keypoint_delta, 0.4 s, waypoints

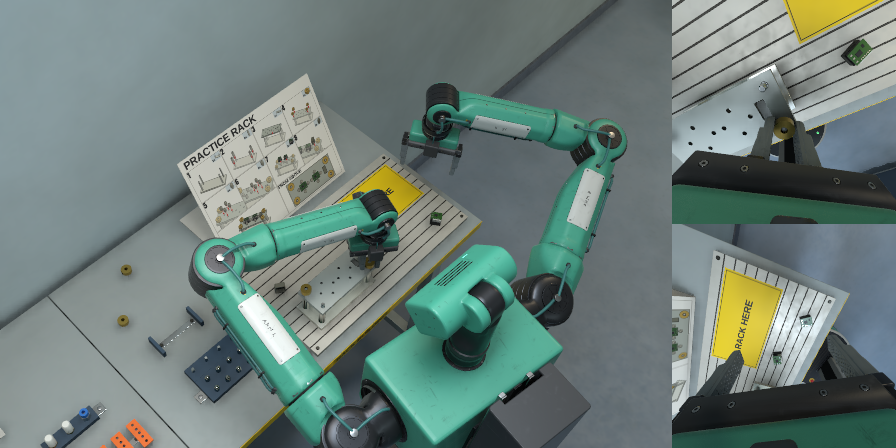R 283 1422 1173, -1 100 0, 97 1 -24, 110. L 144 1523 950, 0 100 -1, 98 0 18, 25. Base. Camera 1616, 4 82 57, 100 -4 0

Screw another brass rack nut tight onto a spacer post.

R500500500 L500501500472500480529500523 B500500500
